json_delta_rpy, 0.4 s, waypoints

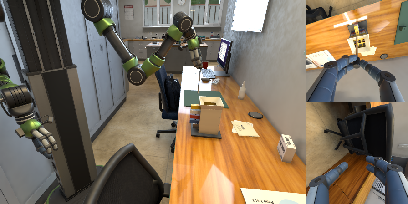R 301 -192 168, 74 16 -66, 63 18 75, 42, tips 0 -30 145, 12 29 147, -12 29 147. L 498 534 401, 34 11 -93, -24 97 2, 7, tips 0 14 145, 12 -8 147, -12 -13 147. Base. Camera 939 -296 600, -63 66 -41, 73 68 -1

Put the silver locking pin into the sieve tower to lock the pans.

{"right": {"position": {"x": -0.1, "y": 0.0, "z": 0.0}, "thumb": {"thumb_x": 0.0, "thumb_y": 0.0, "thumb_z": 0.7}, "index": {"index_x": 0.0, "index_y": 0.4, "index_z": -0.2}, "middle": {"middle_x": 0.0, "middle_y": 0.4, "middle_z": -0.2}}, "left": {"position": {"x": -1.5, "y": 0.8, "z": -62.9}, "grip": 0.00, "thumb": {"thumb_x": 0.0, "thumb_y": -14.4, "thumb_z": -6.1}, "index": {"index_x": 0.0, "index_y": 0.7, "index_z": -0.2}, "middle": {"middle_x": 0.0, "middle_y": 18.9, "middle_z": -8.4}}, "base": {"forward": -0.1, "left": 0.0, "turn_left": 0.0}}
